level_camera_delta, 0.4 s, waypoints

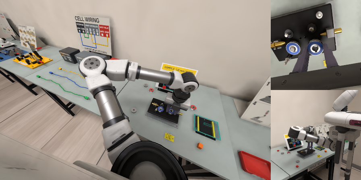R 210 466 275, 0 100 0, 90 0 -43, 33. Base. Camera 552, 0 72 69, 100 0 0

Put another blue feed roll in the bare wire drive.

R501507500500500500467 B500500500
